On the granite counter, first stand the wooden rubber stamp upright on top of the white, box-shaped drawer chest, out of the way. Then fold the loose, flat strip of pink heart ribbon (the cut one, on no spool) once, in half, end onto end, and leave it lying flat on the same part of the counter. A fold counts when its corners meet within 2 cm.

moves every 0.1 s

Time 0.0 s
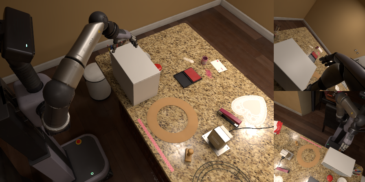C555 R486664420500600500587500550080t513490603i518589604m503589605r489590602e441634338

R499500501t500501500i500499500m500499500r500499500
R503500496t500509501i500491501m500491500r500491500
R509500488t500508502i500495501m500495500r500493500e511507488
R517502479t500524503i500487502m500491500r500492500e521512479
R523505472t500504500i500496500m500495500e529519473
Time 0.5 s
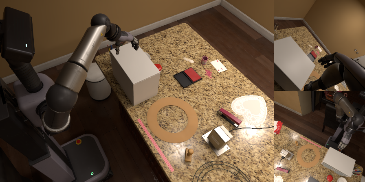C555 R489665416500600500587500550061t513506606i518578606m503581605r490581602e444636335

R527507468t501514500i500491501e531523471
R528507466t500492498i500502499e531527470
R529507464t500506500i500495500m500496500e529529470
R530509462t499492499i500504499m500500499e528532471
R533511460t500494499m500501500e526534471
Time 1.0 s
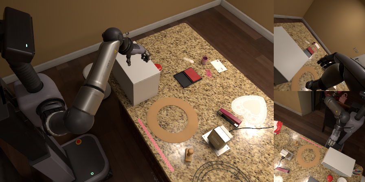C555 R501668401499600500587500550059t513505605i518576606m503577605r490579602e456646323

R535513459
R536515458
R535517458e509527475
R535518458
R537518458
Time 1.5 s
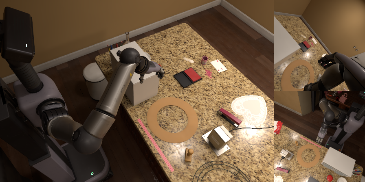C555 R516675383499600500587500550066t513500604i518578605m503579605r490579602e462659312

R540519456
R542521453
R542523451
R542524451
R541526454e505523490
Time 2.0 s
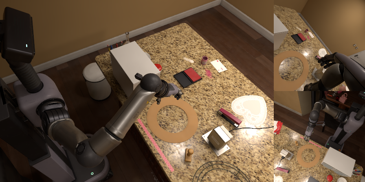C555 R533684363499600500587500550066t513500604i518579605m503579605r490579602e463668304

R541528456
R540530459
R538531460
R534533463
R531535465
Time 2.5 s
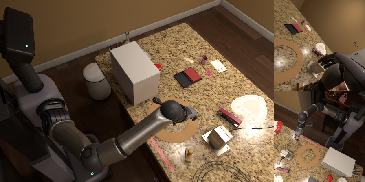C555 R549697346499600500587501550066t513500604i518579605m503579605r490579602e466675303

R527536468
R523536472
R520537476
R517538480
R515540484
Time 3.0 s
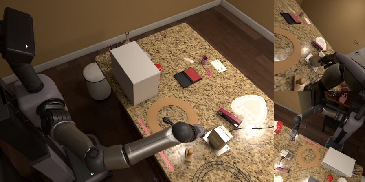C555 R557711336499600500587501550066t513500604i518579605m503579605r490579602e468680303

R513540487
R511538489
R509534491
R506525493
R503515497
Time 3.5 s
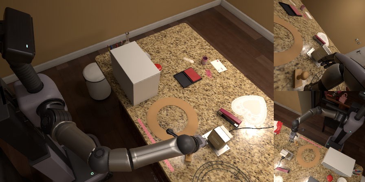C555 R562727331499600500587501550066t513500604i518579605m503579605r490579602e470685304

hold
hold
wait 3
R499498501
R498497502
hold
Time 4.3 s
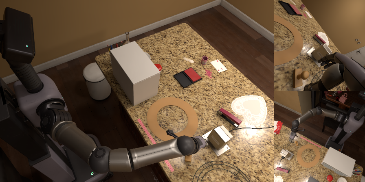C555 R563728330499600500587500550066t513500604i518579605m503579605r490579602e471685304

hold
hold
R499500500t500501500i500499500m500499500
R499503500t500506500i500495500m500495500r500495500
R500508500
R500513501t500505500i500495500m500495500r500496500
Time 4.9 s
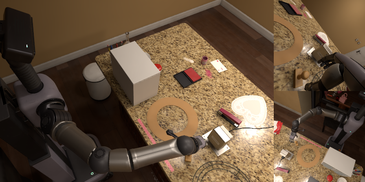C555 R562728331500600500587500550058t513504604i518575605m503575605r490575602e471685304

R500517501t500510500i500494500r500497500
R500520501t500501500i500498500
R500521500
R501522500
R501520501i500501500
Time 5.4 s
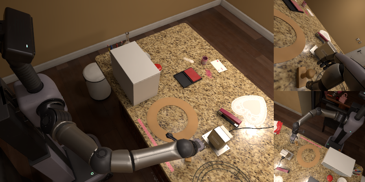C555 R563737331499600500587500550052t513507604i518571605m503572605r490573602e471687304

R501518501
R500515501
R500509501
hold
R499500501
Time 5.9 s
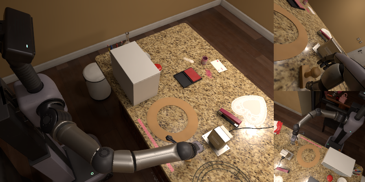C555 R564743331499600500587500550053t513506604i518572605m503572605r490573602e472689305

hold
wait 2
Rt500505500i500495500m500495500r500495500
hold
Rt500505500i500495500m500495500r500495500
Rt500504500i500495500m500495500r500495500
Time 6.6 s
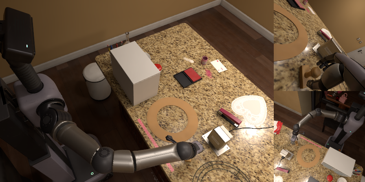C555 R564743331500600500587500550044t513511604i518567605m503568605r490568602e472689305

Rt500504500i500495500m500495500r500495500
Rt500504500i500495500m500495500r500495500
Rt500504500i500495500m500495500r500495500
Rt500504500i500495500m500495500r500495500
Rt500504500i500495500m500495500r500495500
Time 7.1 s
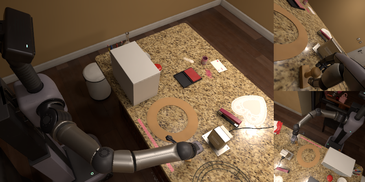C555 R564743331500600500587500550032t513516604i518560605m504561605r490561602e472689305

Rt500504500i500495500m500495500r500495500
Rt500504500i500495500m500495500r500494500
Rt500505500i500499500m500495500r500494500
Rt499500500m500495500r500494500
Rt500505499i500496499m500499499
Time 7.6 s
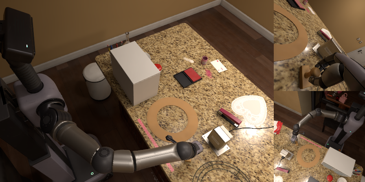C555 R564742331500600500587500550023t513519605i518556606m503554606r490551602e472689305

Rt500511497i500491498m500498498
Rt501514496m500498498
Rt501513497m500497499
Ri499490497m500496499r500499500
R499498501t501512497m500495499
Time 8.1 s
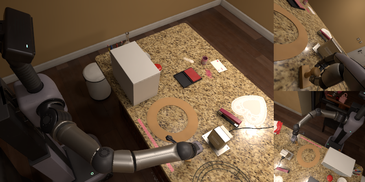C555 R564743331499600500587500550021t513521604i518555606m503554605r490549602e472689305

R499490501t501513497
R499481502
R498472503t501514496
R496468504i499490497
R496466504t501515496i499489497
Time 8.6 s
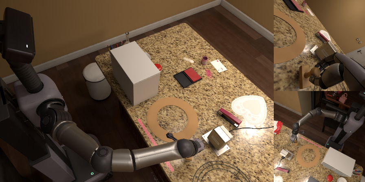C555 R564737331500600500587500550021t513521604i518555606m503554605r490548602e472687305

R496465504
R496463506t501515496m501495498e499492501
R494462509
R490459512
R486455515t501516496
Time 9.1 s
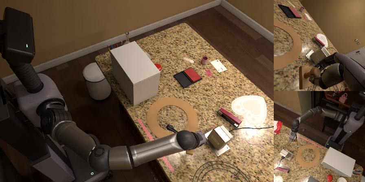C555 R562722333500600500587500550020t513521604i518555606m503554605r490548602e470683305

R482454518i500488497
R481454521t501517495i500488496
R479456525i499488496
R478458528
R477460531
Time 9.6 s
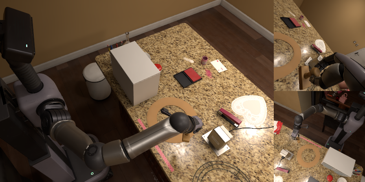C555 R555703343500600500587500550020t512521604i518554606m504554605r490548602e468676305

R477461533
R475464536
R473467537e497485507
R472469540
R473469542
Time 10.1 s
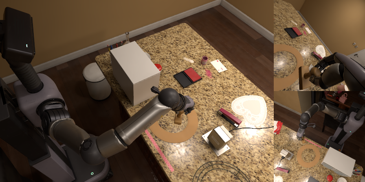C555 R545688357500600500587500550020t512521604i518554606m504554605r490548602e466669307

R471471546
R468473549
R467478550e498481517
R467483549
R468487548t503517495
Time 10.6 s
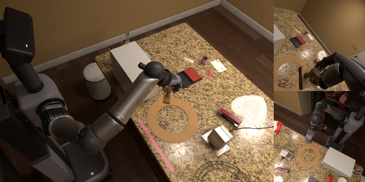C555 R534679375500600500587500550020t512521604i518554606m504554605r490548602e465661314

R469491547
R469495547
R469498548e499485521
R469500549
R471500549
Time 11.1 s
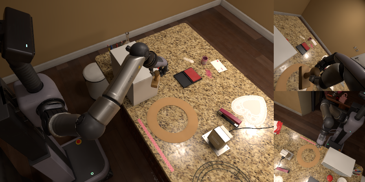C555 R522676394500600500587500550020t514521604i518555606m504553605r490548602e464654322

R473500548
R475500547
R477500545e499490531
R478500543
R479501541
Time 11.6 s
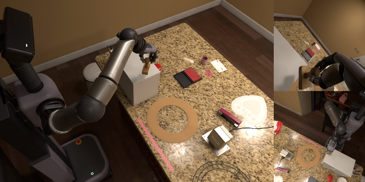C555 R511677415500600500587500550020t514521604i518555606m504553605r490548602e464648335

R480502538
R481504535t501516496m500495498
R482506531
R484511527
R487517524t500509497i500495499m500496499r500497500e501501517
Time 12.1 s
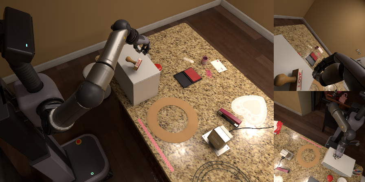C555 R504679429500600500587500550000t514535601i517545603m504549604r490548602e462645346

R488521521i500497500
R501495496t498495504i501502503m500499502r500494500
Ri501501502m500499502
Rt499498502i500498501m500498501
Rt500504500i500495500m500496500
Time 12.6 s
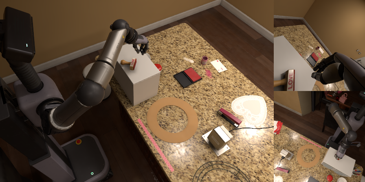C555 R504679430499600500587500550002t513531605i518546605m504546605r490542603e462646347

Rt500505500i500496500m500496500
Ri500498500
Rt500496502i501508502m500503502r500499499
Rt500480503i502524503m500513504r502491490
Rt500470501i501534501m500531503r503486472
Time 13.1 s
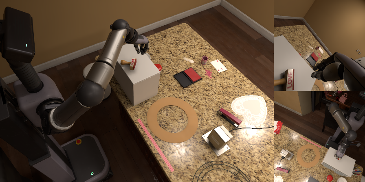C555 R504679430499600500587500550009t512528607i519553608m503547607r491539599e462646346

Rt501466498i501532498m501538499r501492461
R499500501i500519497m502528497r500502467
Rt500482496i500513496
Rm501509498r500503494
Rr500501498
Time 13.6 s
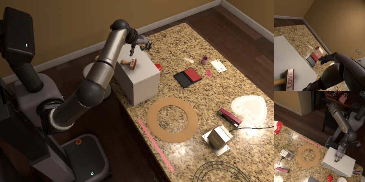C555 R504679430500600500587500550080t513491604i520587605m505586606r491533557e462646346

hold
R498500501499498498500
R497501501497496496500
R495502501495494493500
R493503502494492492500
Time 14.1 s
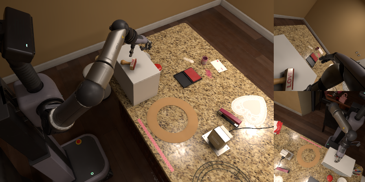C555 R504680430502600498585499552080t513489603i520589604m505590605r491534556e462645346

R492504502493491490500
R492505502492490489500
R492506502492489488500
R491507502491488488500
R491508502491488487500
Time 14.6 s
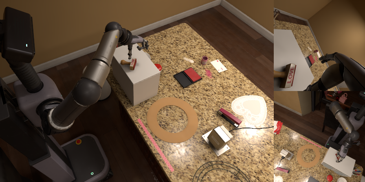C555 R501682430519597488576493565080t513489603i520589604m505590605r491534556e459643346

R491508502490487487500
R491508503490487486500
R491508503490486486500
R490507503490486486500
R490507502490486486500e495497499
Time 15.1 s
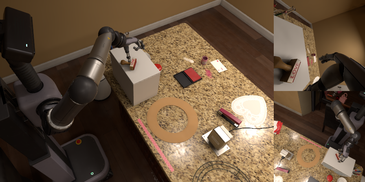C555 R499685431540589480560490579080t513489603i520589604m505590605r491534556e457641347

R490507501489486485500
R490508501490486485500
R491508502490487486500
R491509502490487487500
R492509502491488488500
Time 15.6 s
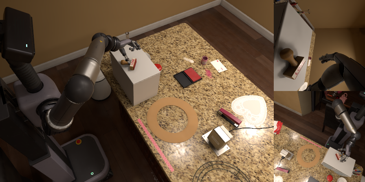C555 R496688431561576478542492590080t513489603i520589604m505590605r491534556e454640347

R492508501491488488500
R493506500492489488500e498498499
R493505500492490489500
R493505500493491491500
R494505500494492492500e503502499
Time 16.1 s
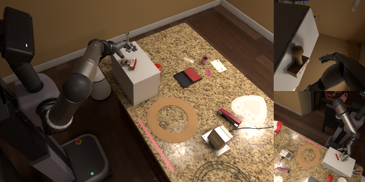C555 R494690431576562480526498596080t513489603i520589604m505590605r491534556e453639347

R495504500496494494500
hold
hold
hold
hold
hold
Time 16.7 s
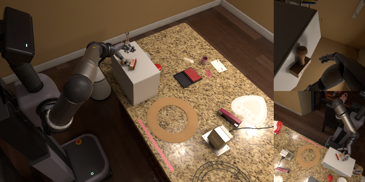C555 R493691431580558482521500598080t513489603i520589604m505590605r491534556e454639346

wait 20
R499503501
R499506501
R500510501
R500512501
R501514502
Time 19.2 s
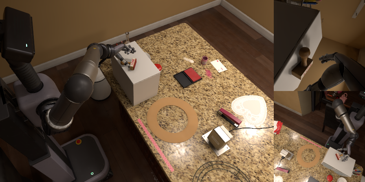C555 R493694432580558482521500598080t513489603i520589604m505590605r491534556e454640347

R500515502
R500515502
R500515502
R501513501
R501511501
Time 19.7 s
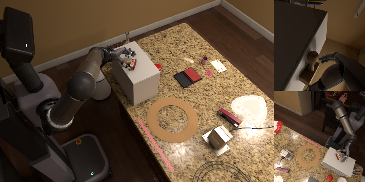C555 R494700432580558482521500598080t513489603i520589604m505590605r491534556e455641350

R500507501
hold
R499501501
hold
hold
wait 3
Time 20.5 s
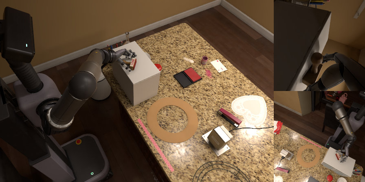C555 R494702432580558482521500598080t513489603i520589604m505590605r491534556e456641351

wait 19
R500500500t500504501i500498501m500498500
R501501500t500510502i500490502m500495500
Rt500509501i500491501
R500501500t500506500m500495500
Rt500504500i500496500m500495500
Rt500505500i500495500m500495500
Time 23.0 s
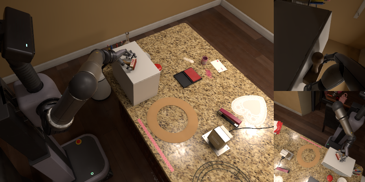C555 R495702432580558482521500598068t513500604i520579605m505583605r491534556e456641351

Rt500505500i500495500m500495500
Rt500505500i500495500m500495500
Rt499500500i501500500m500495500
Rt500499500m500495500
R499500500m500495500
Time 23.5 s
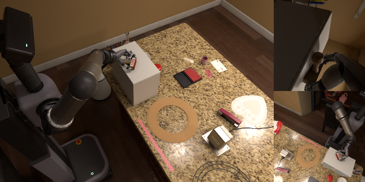C555 R495702432580558482521500598061t512502604i520575605m505575605r491534556e456641351

Rt500501500m501500500
Rt500511500i499495500m500497499r500500499
Rt501520499i499491500m500493499r500500497
Rt501525498i499488500m499489499
Rm500488499r500500497
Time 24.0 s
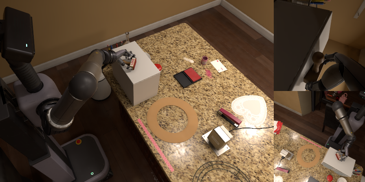C555 R494702432580558482521500598057t512505605i520574605m505574605r491534553e456641351

Rt501524497i499486499m500487498
R500498500r500500498
R500494500500500502500r500500498
R500490499501500504500e502501491
R500487500501500506500t502525497r500501498
R500487500502500507500
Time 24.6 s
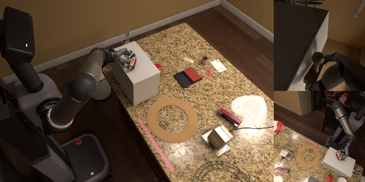C555 R495700432578561483521500598056t512504604i520573605m506574605r491534550e457641348

R501489501502501509500
R502492502503502512500r500501498
R502494502504503515500
R503495502505504518500
R503496502506505520500
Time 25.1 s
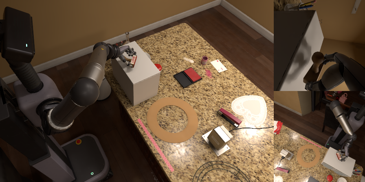C555 R495698432567572484524500597056t513504604i520573605m506574605r491535548e459643345

R504496502507505521500
R505496502507505522500
R505495503507505523500
R506496503507505523500
R505497503507505523500e518518496
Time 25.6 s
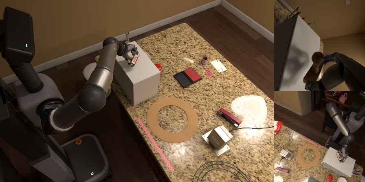C555 R496697433541590488531499595056t513504604i520573605m506573605r491535547e465648342

R506498502507505523500
R505498502507505523500
R506498502508505523500
R505499501509505522500
R505500501510506522500
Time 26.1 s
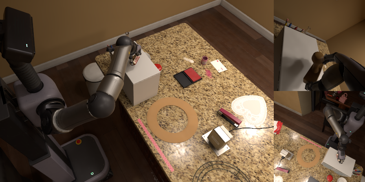C555 R498697434509600496538500593056t513504604i520573605m506573605r491535547e471655340

R505502501510506521500
R505502501510505521500
R504502501510505520500
R504503501509505519500
R504503501509505518500
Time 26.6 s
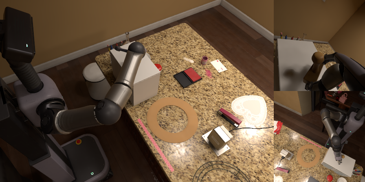C555 R499698435477596513546499589056t513504604i520573605m506573605r491535547e476662338

R503504501508505517500
R503504501508505516500
R502504501507504515500
R502504502507504513500
R502503502506503512500
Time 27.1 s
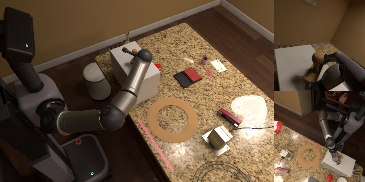C555 R500699435457587525551500586056t513504604i520573605m506573605r491535547e479668335

R501503501505503509500
Rt501525497i500488499m499488498r500501499e504510498
hold
hold
hold
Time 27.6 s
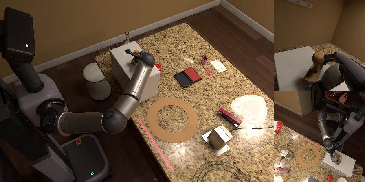C555 R501700436451582530554500584056t512504604i521573605m505574605r491536546e480672334

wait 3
R498500501
hold
hold
R498499501
hold
hold
R498500501
R498502501
R498504501
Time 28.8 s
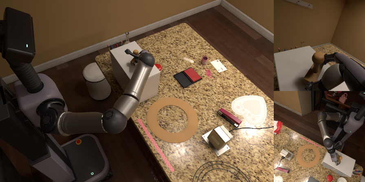C555 R500701436451582530554500584056t512504604i521573605m505574605r491536546e480672334

R498505501
R498505501
R498504501
R499503501
R499502501
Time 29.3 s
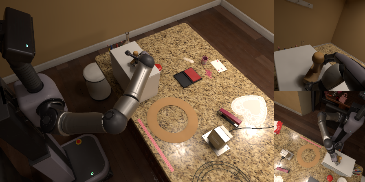C555 R500703436451582530554500584056t512504604i521573605m505574605r491536546e480673334

R499502500
hold
R498501500
R498501500
R498501501
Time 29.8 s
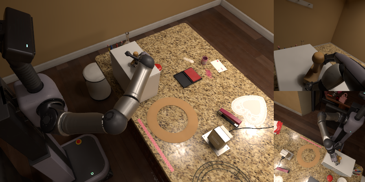C555 R500703436451582530554500584056t512504604i521573605m505574605r491536546e481673334

R499501501
R499501501
R499502501
R498503501
hold
R499499501
hold
